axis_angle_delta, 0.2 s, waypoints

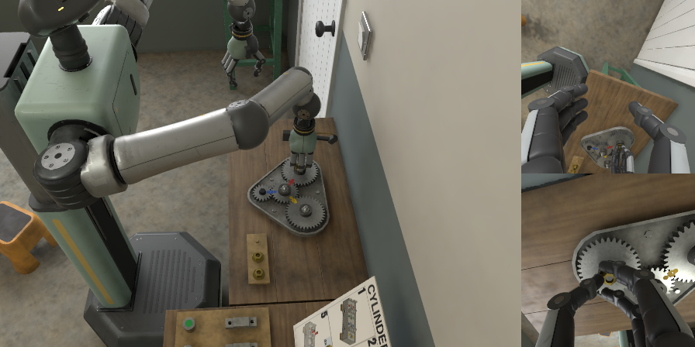R 565 83 62, 0 0 -100, -9 -100 0, 15, tips 0 -15 143, 23 -3 142, 0 18 147, -23 -5 142. L 400 339 192, 0 0 -100, 95 31 0, 60, tips 0 40 145, 23 -38 147, 0 -38 147, -23 -38 147. Base. Camera 432 -778 1093, 1 62 -78, 100 -2 -1

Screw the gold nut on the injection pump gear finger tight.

right position: 0.1 -0.1 -0.1; rotation: -0.02 0.02 -1.00 2.5; gripper: 0.0; thumb: 0.0 1.5 -0.6; index: 0.0 0.0 0.0; middle: 0.0 -1.9 -0.7; ring: 0.0 0.0 0.0
left position: 0.0 -0.1 0.0; rotation: -0.12 0.34 0.93 0.5; gripper: 5.9; thumb: 0.0 0.0 0.0; index: 0.0 0.0 -0.1; middle: 0.0 0.0 0.0; ring: 0.0 0.0 0.0
base: 0.0 0.0 0.0
